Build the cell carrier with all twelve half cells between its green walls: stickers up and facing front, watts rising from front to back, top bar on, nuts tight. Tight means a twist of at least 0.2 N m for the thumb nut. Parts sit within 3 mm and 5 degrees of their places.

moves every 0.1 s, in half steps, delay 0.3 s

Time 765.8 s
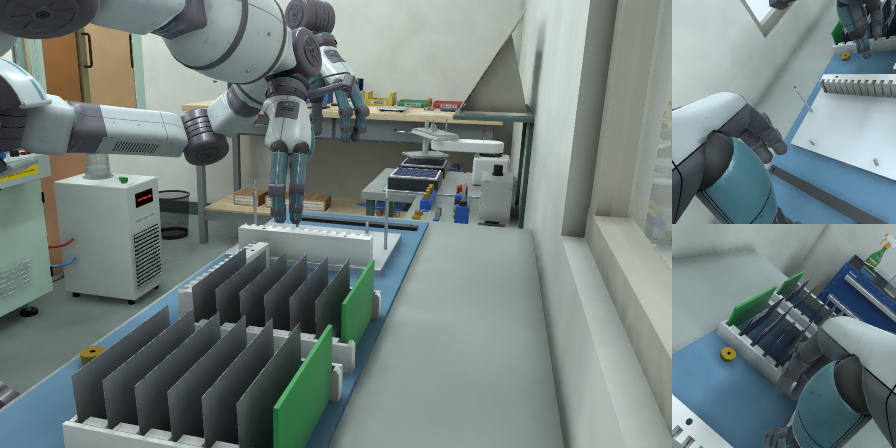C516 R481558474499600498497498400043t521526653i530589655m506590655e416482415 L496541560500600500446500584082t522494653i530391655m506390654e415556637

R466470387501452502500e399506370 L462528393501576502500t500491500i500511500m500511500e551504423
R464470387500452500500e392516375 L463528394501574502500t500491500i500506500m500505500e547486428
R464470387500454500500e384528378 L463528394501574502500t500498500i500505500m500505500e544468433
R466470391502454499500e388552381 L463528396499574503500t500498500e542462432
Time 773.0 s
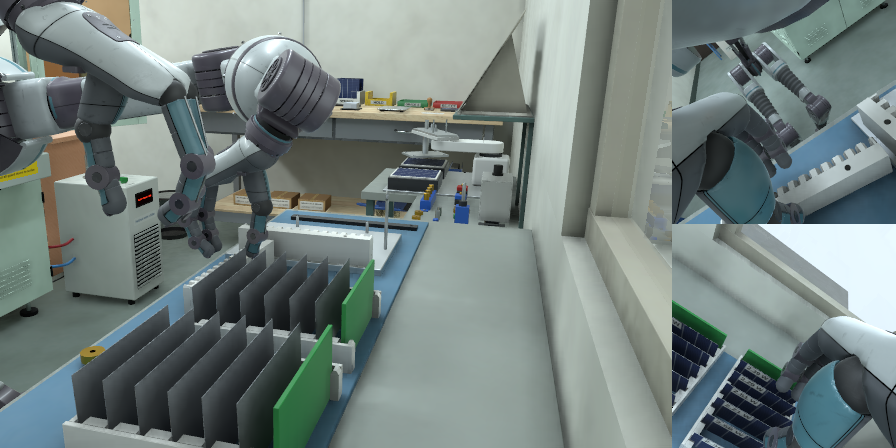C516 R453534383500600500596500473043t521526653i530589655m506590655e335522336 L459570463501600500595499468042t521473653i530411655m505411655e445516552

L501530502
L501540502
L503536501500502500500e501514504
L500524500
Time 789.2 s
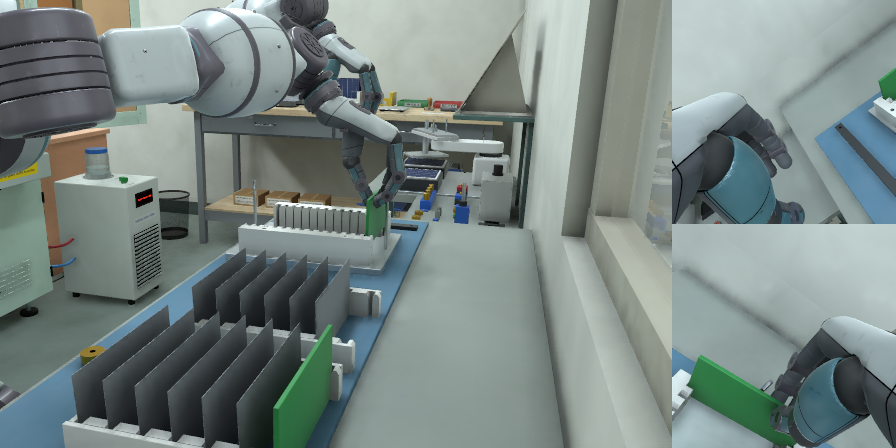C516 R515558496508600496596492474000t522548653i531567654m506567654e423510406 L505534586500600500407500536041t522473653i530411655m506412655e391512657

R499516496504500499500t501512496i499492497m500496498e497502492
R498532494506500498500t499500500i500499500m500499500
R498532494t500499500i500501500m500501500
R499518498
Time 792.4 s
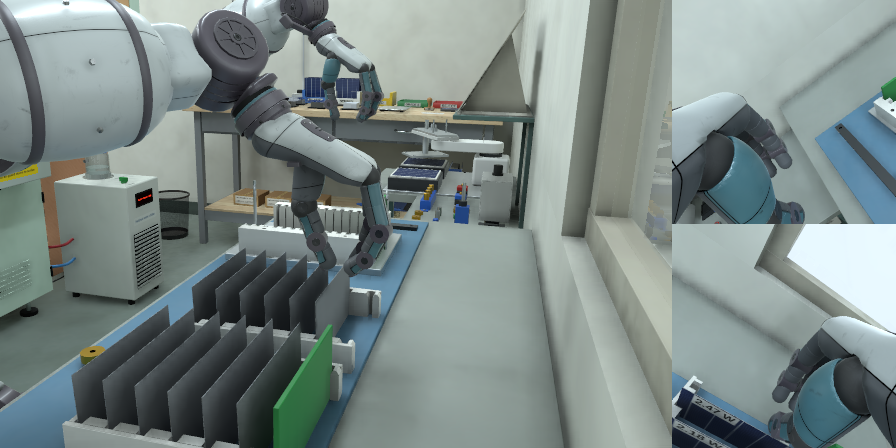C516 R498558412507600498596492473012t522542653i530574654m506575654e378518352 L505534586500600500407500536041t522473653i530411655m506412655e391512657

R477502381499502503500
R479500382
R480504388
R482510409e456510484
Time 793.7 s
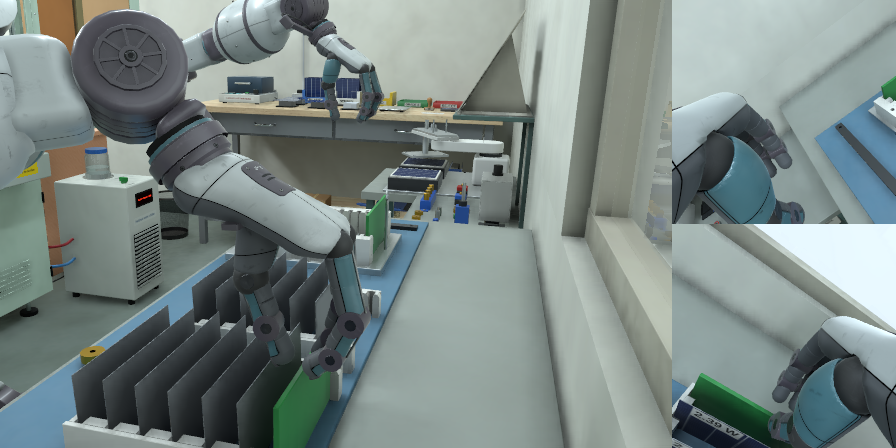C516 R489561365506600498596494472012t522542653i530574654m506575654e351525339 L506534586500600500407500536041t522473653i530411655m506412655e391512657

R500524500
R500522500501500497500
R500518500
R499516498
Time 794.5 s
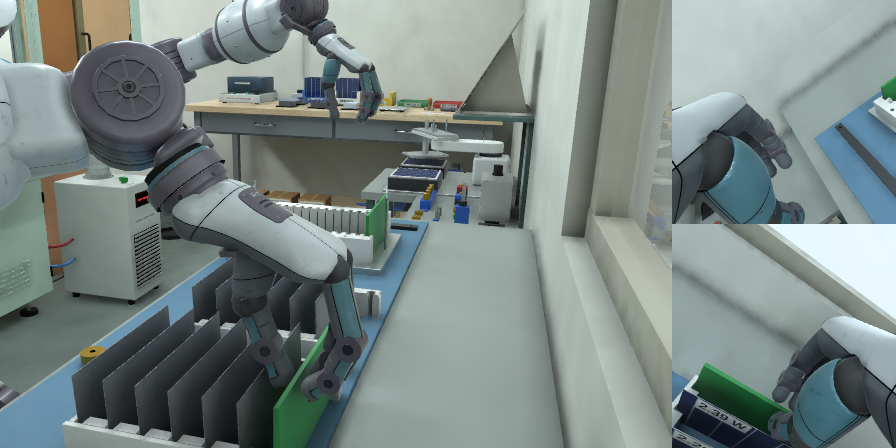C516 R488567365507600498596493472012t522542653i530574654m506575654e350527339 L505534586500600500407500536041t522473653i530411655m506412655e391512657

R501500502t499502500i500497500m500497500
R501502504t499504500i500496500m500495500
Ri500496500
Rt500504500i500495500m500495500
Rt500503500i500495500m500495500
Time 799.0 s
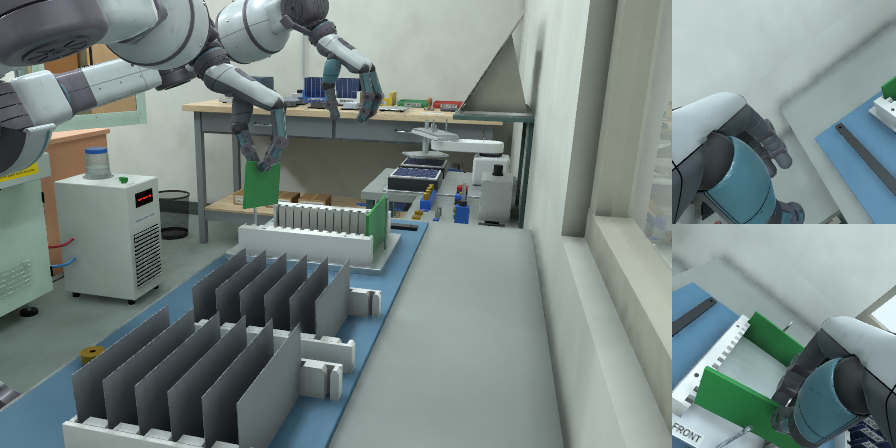C516 R465548514504599490596493473000t521548653i529567654m506567654e420491413 L506534586500600500407500536041t522473653i530411655m506412655e391512657

R502502499504498499500
R502506499508498497500
R501506497511498496500
R500506500511500496500e495508480
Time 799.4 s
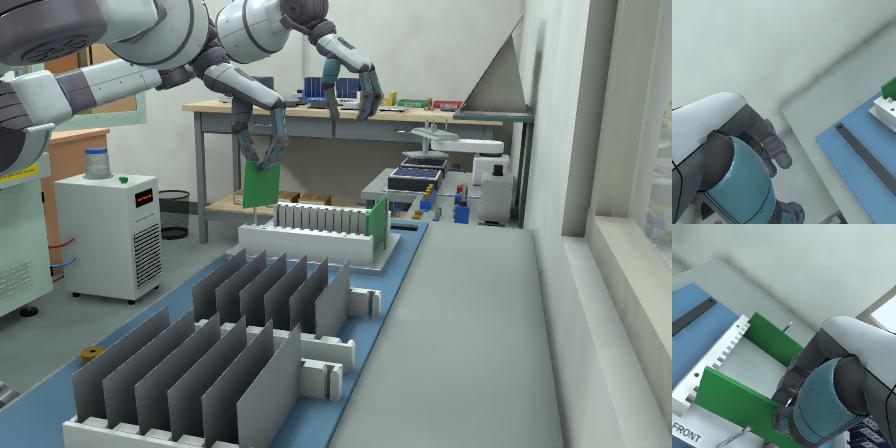C516 R465548514504599490596493473000t521548653i529567654m506567654e420491413 L506534586500600500407500536041t522473653i530411655m506412655e391512657

R500508500508500497500
R500512500
R500512500
R501512502
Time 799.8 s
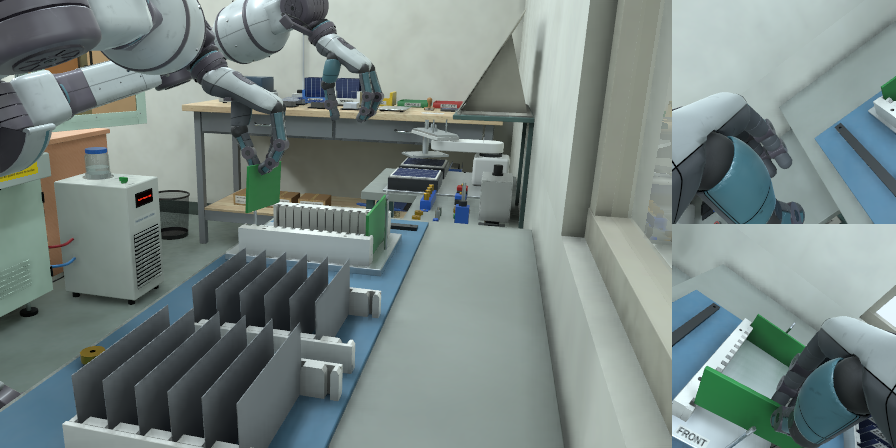C516 R466549514507600497596493473000t521548653i529567654m506567654e419493410 L506534585500600500407500536041t522473653i530411655m506412655e391512657

R501512504
R501514504
R501516502
R499520498502500499500
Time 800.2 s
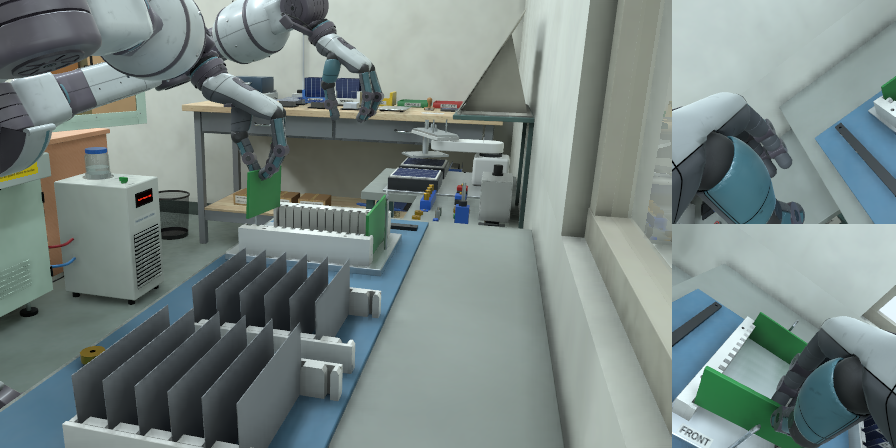C516 R466552514507600497596493473000t521548653i529567654m506567654e419494409 L506534586500600500407500536041t522473653i530411655m506412655e391512657

R497528492508500499500
R496532489512500498500
R497522492
R497510497504500499500
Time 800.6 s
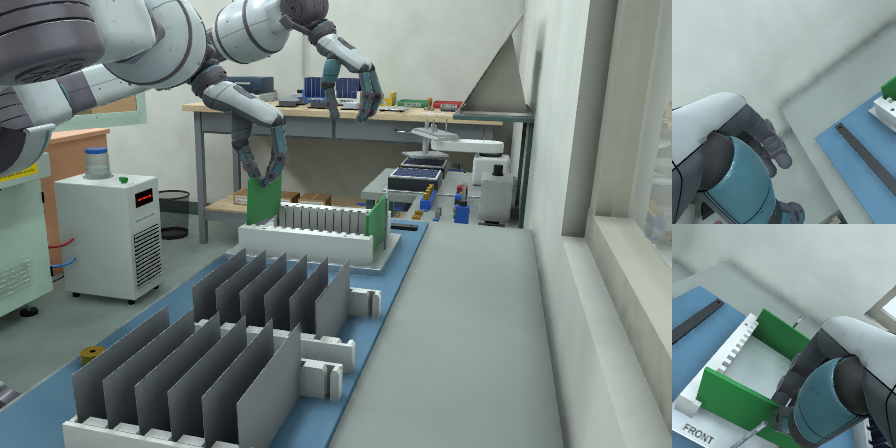C516 R466555515507600498596493473000t521548652i529567654m506567654e420496409 L506534586500600500407500536041t522473653i530411655m506412655e391512657

hold
hold
R500498500t500523491
R501508497502500499500t500512496i501492497m500496498
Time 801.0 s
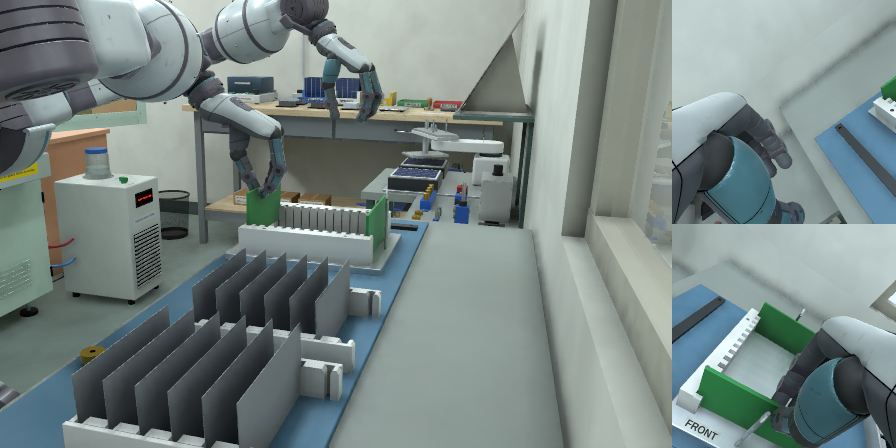C516 R466559513508600503596493473000t521548653i529567654m506567654e420500405 L506534585500600500407500536041t522473653i530411655m506412655e391512657

R499524496504500499500t501500500i500499500m500499500
R499530496504500499500t500499500i500501500m500501500
R499522498
R499510498502500499500t500500499i500501500m500501500
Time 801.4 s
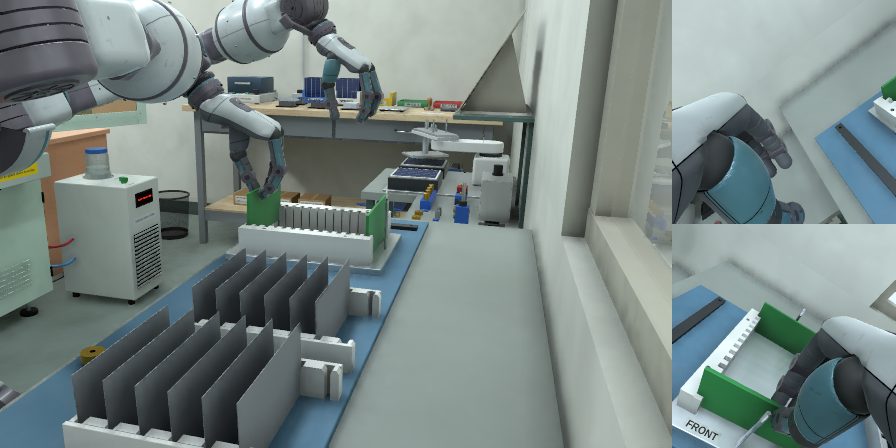C516 R466560513509600503596493473000t521547653i529567654m506568654e420500405 L505534586500600500407500536041t522473653i530411655m506412655e391512657

Rm500501500
Rt500496500i499504500m500505500
Ri499505499
hold
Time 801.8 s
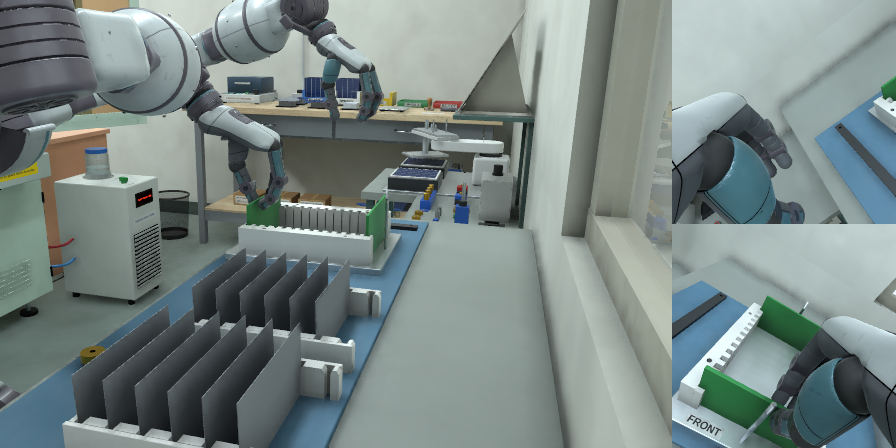C516 R466564513509599505596493473004t521545653i529569655m506569655e420503403 L506534586500600500407500536041t522473653i530411655m506412655e391512657

Rt500499500i501502500m500502500
hold
R500498500
R500492500
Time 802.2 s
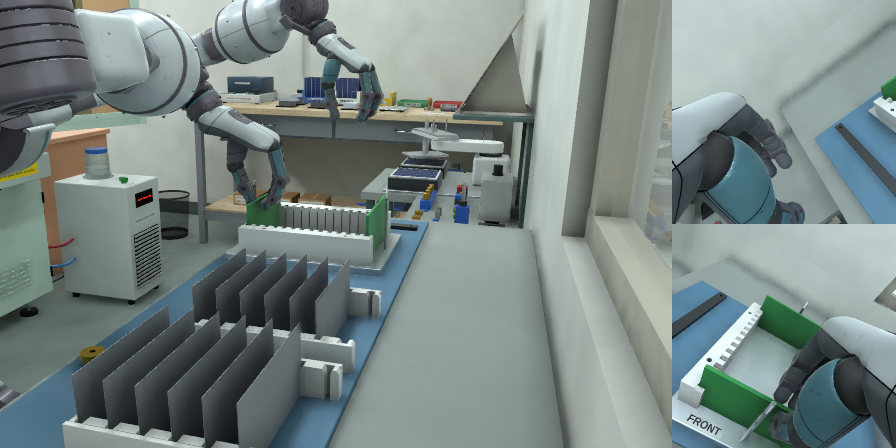C516 R465564513509599505596493473012t521542653i528574654m506574655e420503403 L506534586500600500407500536041t522473653i530411655m506412655e391512657

R500484500
R500480500
R500482500
R500488500
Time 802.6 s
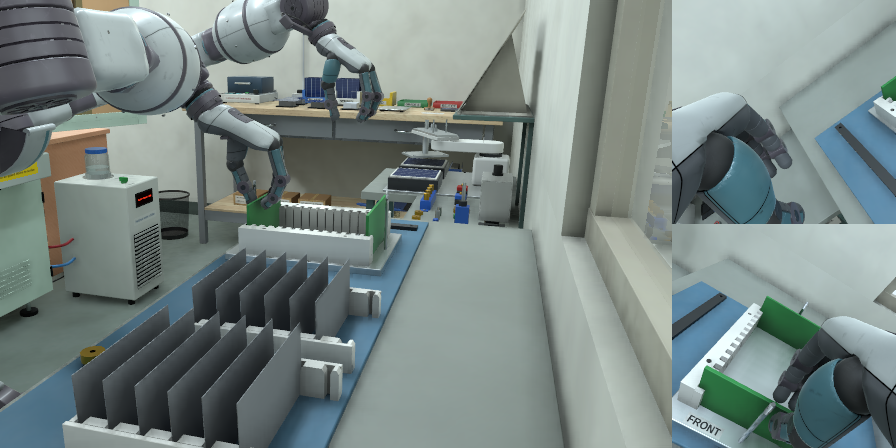C516 R465564513509599505596493473012t521542653i529574654m506575655e420503403 L505534586500600500407500536041t522473653i530411655m506412655e391512657

Rt500499501
hold
hold
Ri501501500
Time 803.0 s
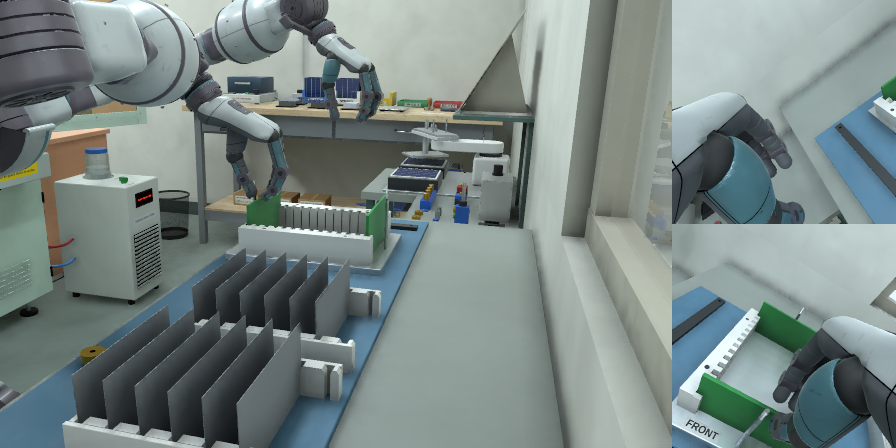C516 R465560513509599505596493473012t521542653i529574654m506575655e419501403 L505534586500600500407500536041t522473653i530411655m506412655e391512657

Rt500499500i500503501
Rt500488502i499517504m500492493
Rt500469503i496532503m501479470
Rt500456500i494544498m502482453
Rt501464497i494535495m502491452
Rt501475495i496522495m501499473
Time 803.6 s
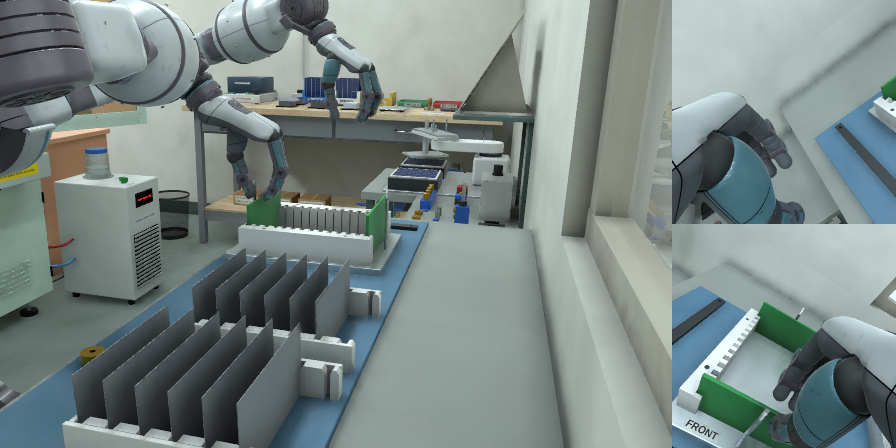C516 R465560513509599505596493473018t521538654i529580656m506572653e419501403 L505534586500600500407500536041t522473653i530411655m506412655e391512657

hold
Rm500501496
Rm500501497
R501494497t499508501i499490502
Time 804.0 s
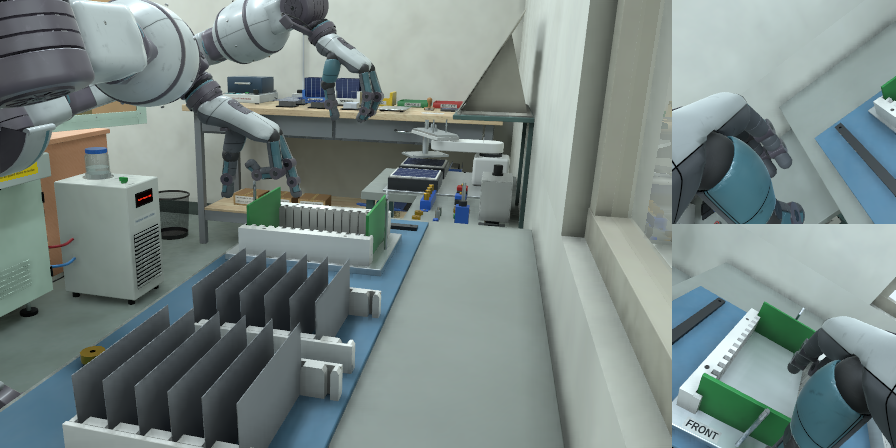C516 R465560513509599505596493473077t522493653i523626654m508554597e419501403 L505534586500600500407500536041t522473653i530411655m506412655e391512657

R500480489t499512502i499486502e490486491
R498470471t500513501i500486501e479482471
R494472443500502500500t500512500i500489500e467486448
R491482416498504501500t500511500i500490500
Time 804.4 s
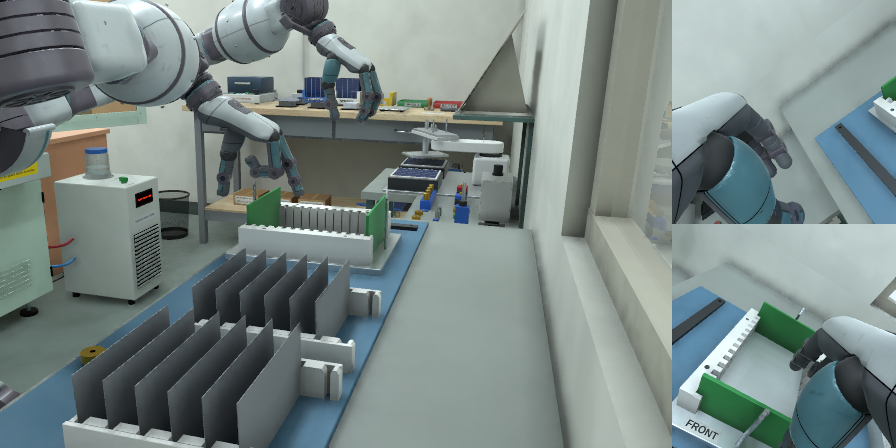C516 R465560513509599505596493473082t522489652i522627653m508555593e419501403 L506534586500600500407500536041t522473653i530411655m506412655e391512657

R490492395498506501500t500510500i500490500
R490500387498506501500t500510500i500489500
R489504385498506501500t500511500i500489500
R490504387498506501500t500510500i500489500e428512411
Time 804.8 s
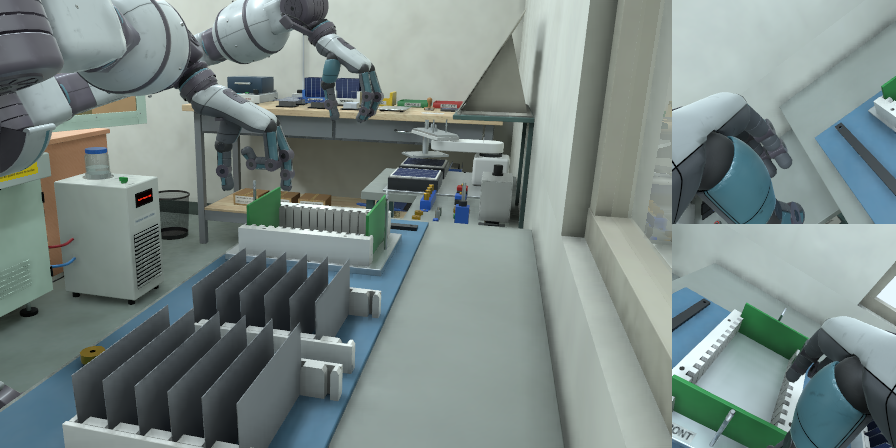C516 R465555503509599505596492472056t521505653i521609655m508555593e413499394 L505534586500600500407500536041t522473653i530411655m506412655e391512657

R490504387498506501500t500510500i501490500
R490504387496506499500t500509500i501489500
R489504385496506499500t500509500i501489500
R489504385498506501500t500510500i501489500
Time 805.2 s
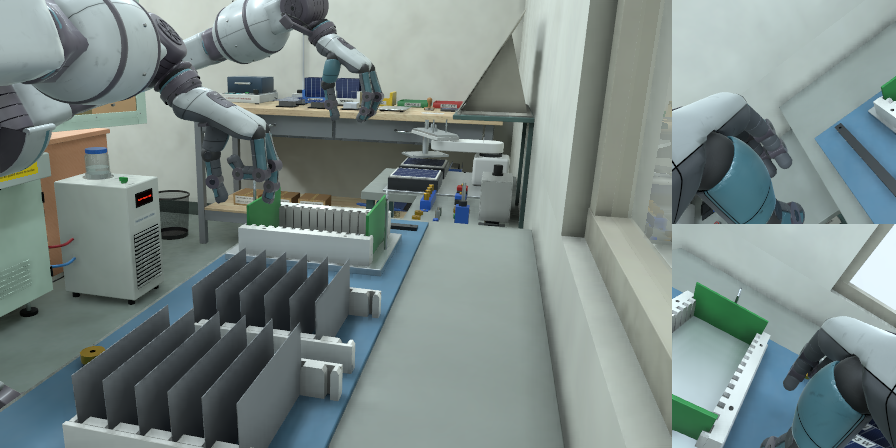C516 R463555483509599504595492468039t521517653i521597655m508554593e401502375 L506534586500600500407500536041t522473653i530411655m506412655e391512657

R492504386498506501500t500510500i501489500e411526428
R490504387498506501500t500511500i501489500e410524437
R490504387496506499500t500511500i501495500e409526441
R490504387498506501500t500504500i500499500e409534445
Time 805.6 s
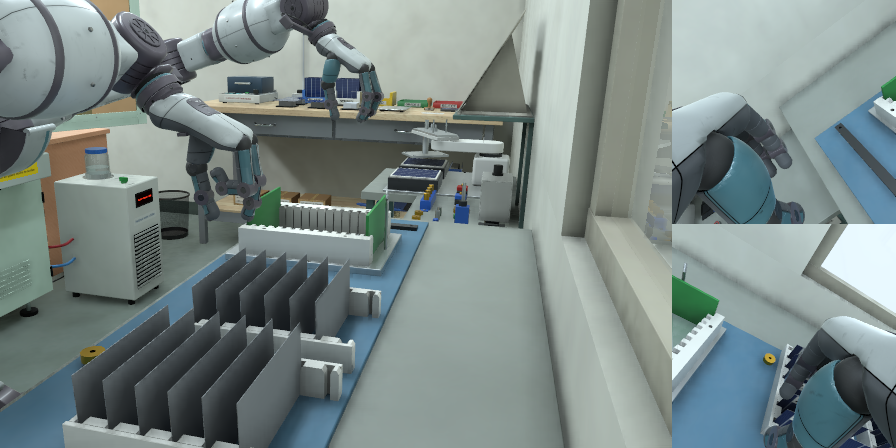C516 R460556457510599502593492464018t521529653i523582655m508554593e384508359 L506534586500600500407500536041t522473653i530411655m506412655e391512657

R492504386498506501500t500505498i501493498m500500498e409532452
R489504385498506501500t500501500i500499500m500500499e408536456
R489504385496506499500t500501500i500501500m500500501e410534462
R489502385497506499500t501507498i501496498m500500499e413534469
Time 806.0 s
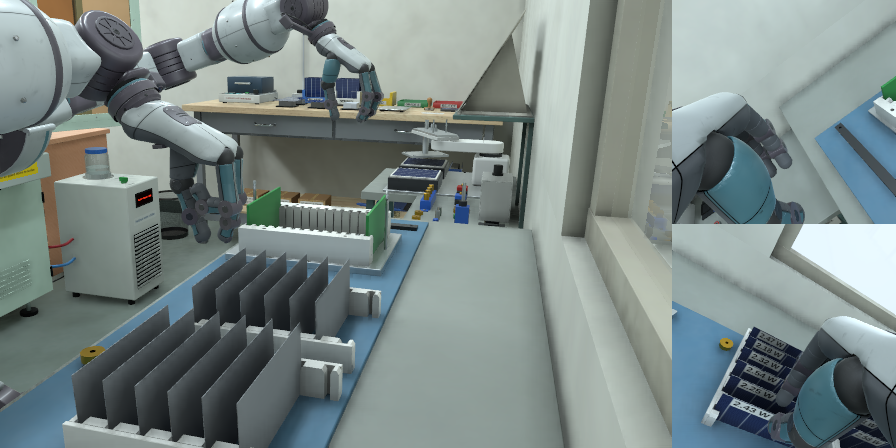C516 R458557437510600500592491461002t521541654i524573655m508554593e366513347 L505534586500600500407500536041t522473653i530411655m506412655e391512657

R490504387497506499500t500501500i500501500m500500501e414532473
R490506387498506501500t499500500e420534477
R490504387498506501500t500505499i500496499m500500498e424530482
R490504389497506499500t501514495i502486495m500499496e425526486
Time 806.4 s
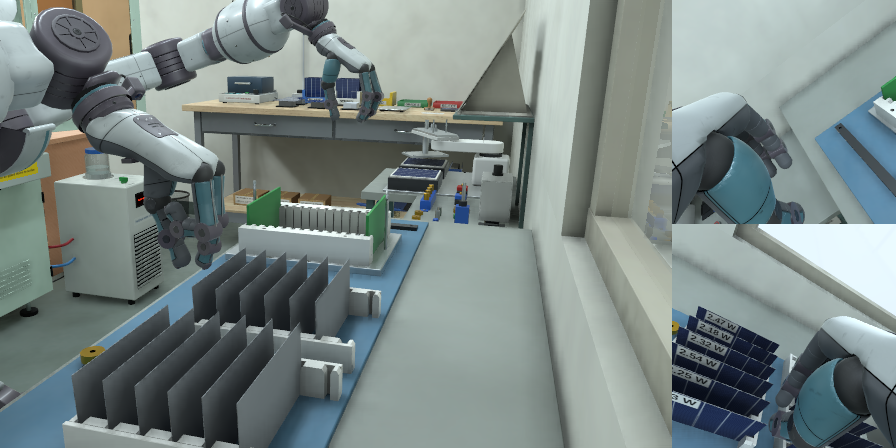C516 R456557411510600499590491458000t522544653i525570654m508554593e348520339 L505534586500600500407500536041t522473653i530411655m506412655e391512657

R490506395497506499500t502516494i503485494
R493510413497504499500t501511496i502490496m500500496
R494516443t501509497i501491497m500500496
R498516471i501492497m500500496
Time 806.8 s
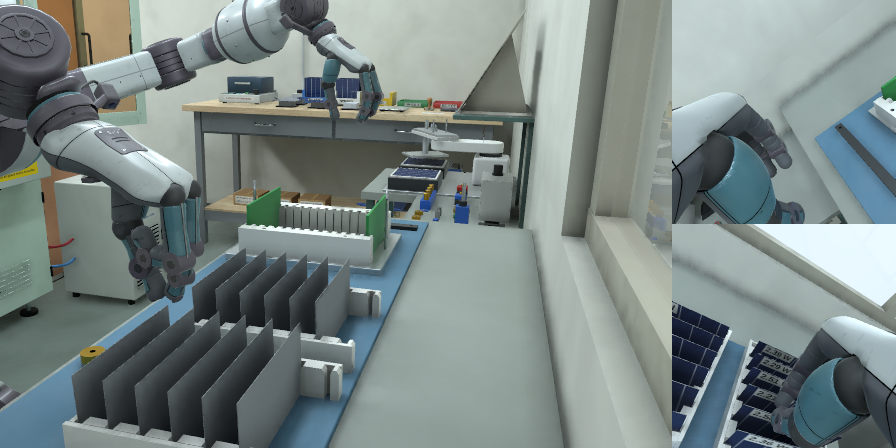C516 R453558388510600497588490454000t522550651i525566653m508554590e332526335 L506534586500600500407500536041t522473653i530411655m506412655e391512657

Rt501508497m500500496
R501502497t500494502i499506502m500501507
Rt500499501i500501501m500500507
Rt501505499i501496499m500500502
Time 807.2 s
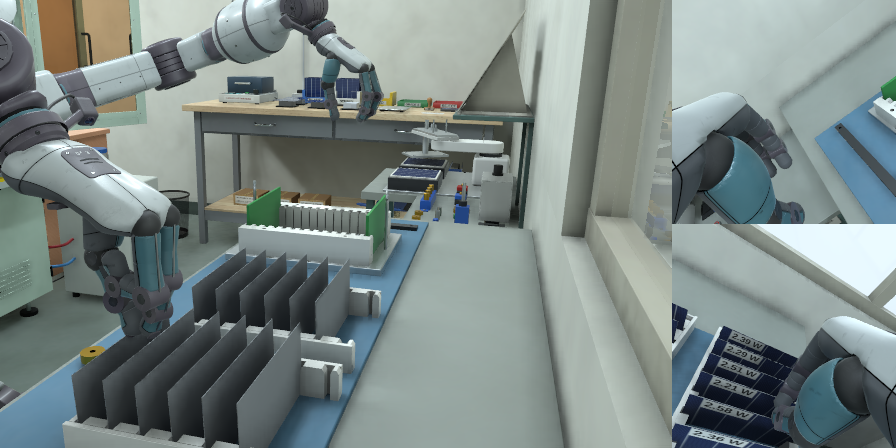C516 R452561375510599497588490453000t522550651i525565653m508554586e324530334 L505534586500600500407500536041t522473653i530411655m506412655e391512657

R500502500t500498501i500503501m500500503
R498508501i499504501
R498518501
R500522500
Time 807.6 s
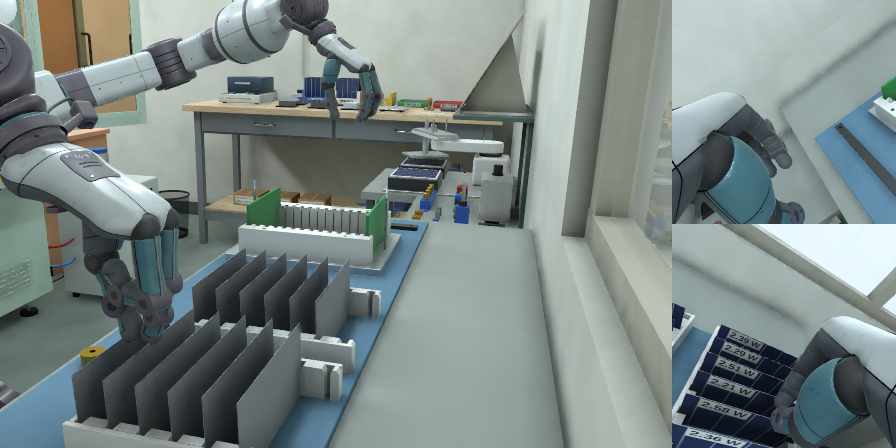C516 R452561375510599496587489453000t522549652i525567654m508554590e324530334 L505534586500600500407500536041t522473653i530411655m506412655e391512657

R500522500501502502500
R500518500
R500516500
R500510500
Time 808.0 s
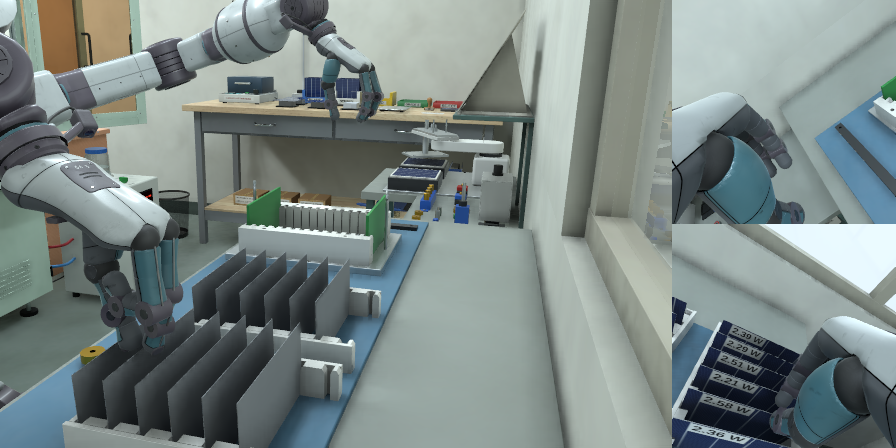C516 R452564375510599496587489453000t521546653i524570655m508554593e323531334 L505534586500600500407500536041t522473653i530411655m506412655e391512657

hold
hold
R499502498t500501500
R497502499499500498500t500504500i500497500
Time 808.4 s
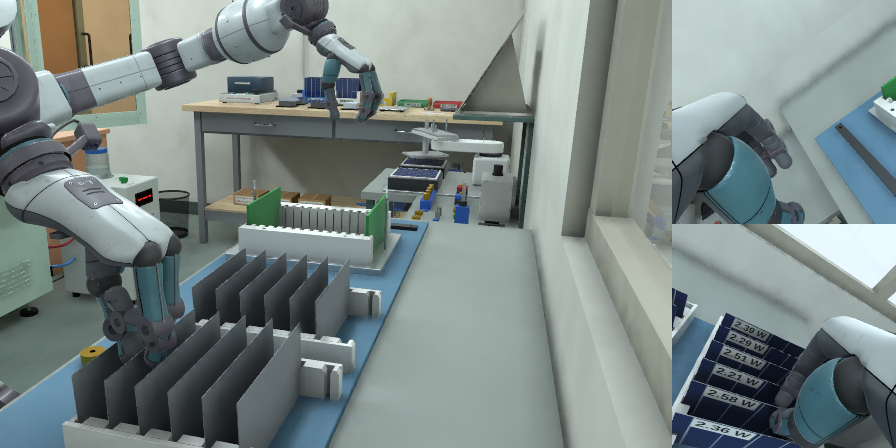C516 R452567375509600496587490452000t521546653i524571655m508554593e323531334 L506534586500600500407500536041t522473653i530411655m506412655e391512657

R497502499t500505500
R499498498i500496500
R499482498t500499500
R500462500t501503499i501497499m500500499
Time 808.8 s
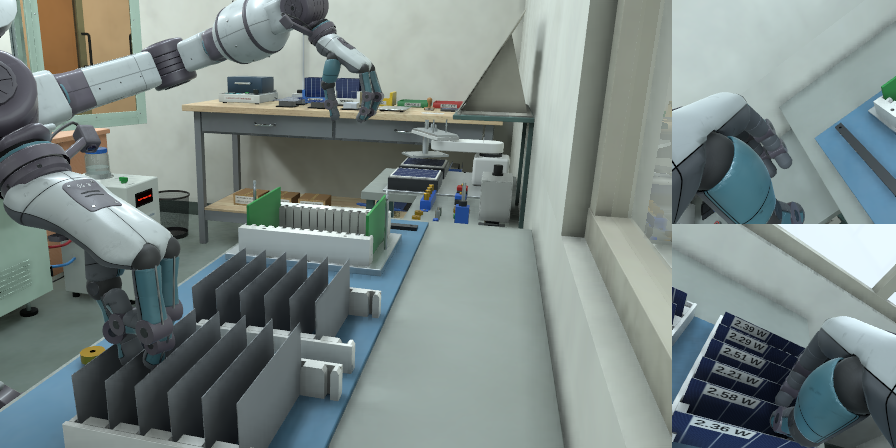C516 R452568375510599496587490452000t521548653i524569655m508554593e323532334 L506534586500600500407500536041t522473653i530411655m506412655e391512657

R501434502t501507497i501494497m500500496
R505412507t501510497i501493497
R516404528t501508497m500500496
R528412554m500500496
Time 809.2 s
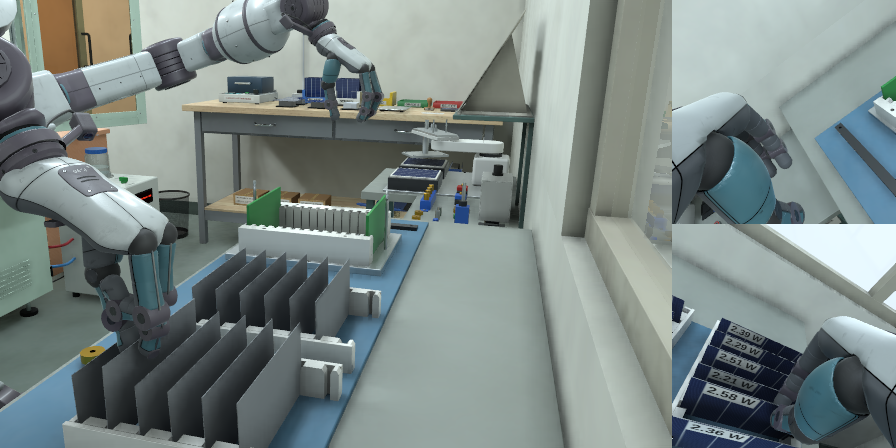C516 R452563374510599496587489452000t522549653i525567655m508554593e323531334 L506534586500600500407500536041t522473653i530411655m506412655e391512657

R541438579m500500496
R548462593m500500496
R553486602m500500496
R554496604
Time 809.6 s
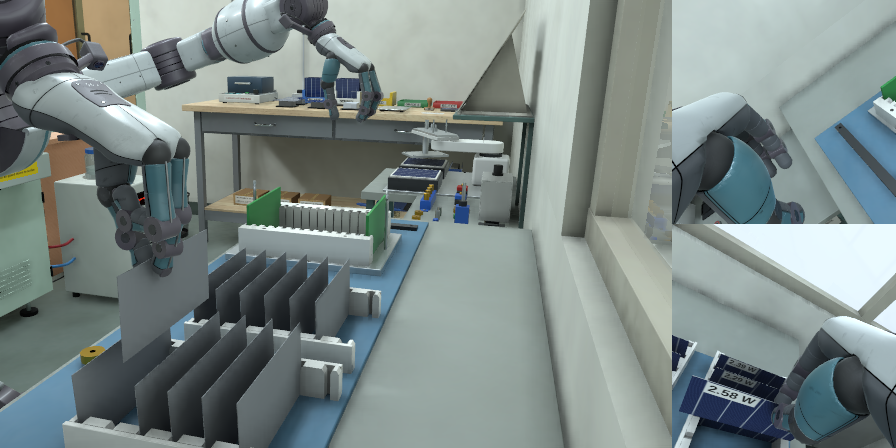C516 R455545381510599497587489452000t522551652i525567654m508554587e331526335 L505533586500600500407500536041t522473653i530411655m506412655e391512657

R552502605m500500496e601462539
R552500605
R552498605
R552500605m500502498
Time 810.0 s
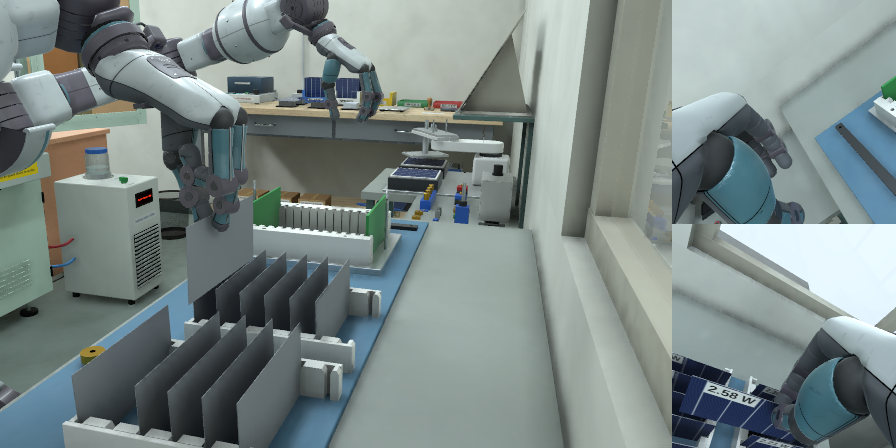C516 R466542402510599496587490452000t522551652i525567654m509554582e351519340 L506534586500600500407500536041t522473653i530411655m506412655e391512657

R552502605e595470558
R552502605
R552500605
R552502605
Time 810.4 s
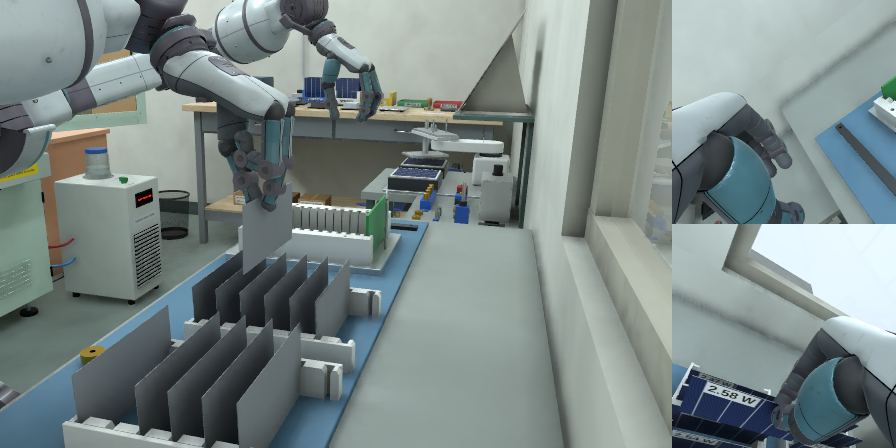C516 R476542422510599496587490452000t522551652i525567654m509556579e371512350 L505534586500600500407500536041t522473653i530411655m506412655e391512657

R554500604e585478578
R552500605e580476582
R552500605e575476586
R552502605e567470589
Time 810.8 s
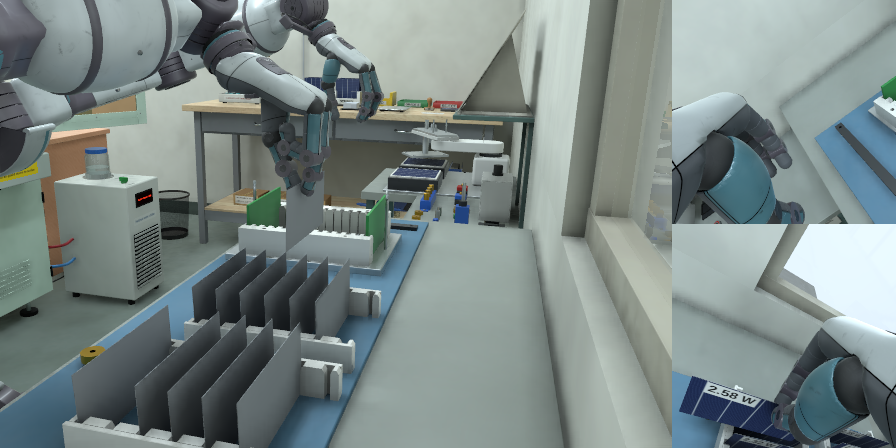C516 R487542443509599496587490452000t522551652i525567654m509556578e390507363 L505534586500600500407500536041t522473653i530411655m506412655e391512657

R552504605
R548504606497498499500
R544512607496498499500
R543518608494500500500
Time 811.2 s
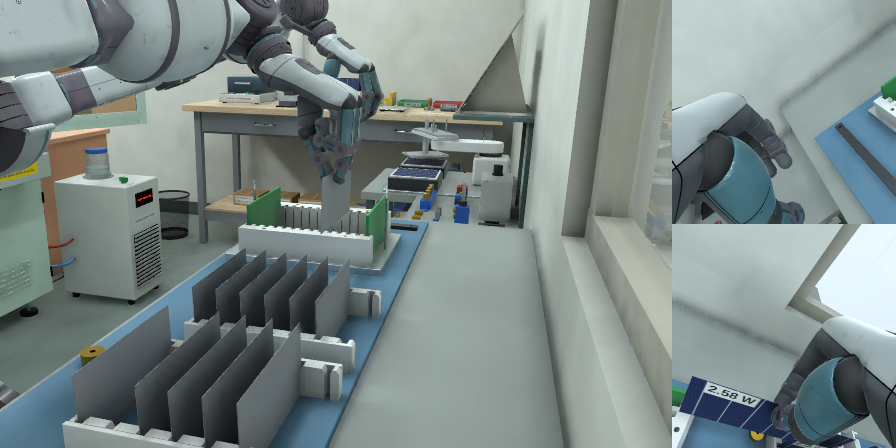C516 R496542462509599496587490452000t522551652i525567654m509556578e405502381 L505534586500600500407500536041t522473653i530411655m506412655e391512657

R537524604492500501500
R532524597490500501500
R522520575492500501500
R514514552494500500500
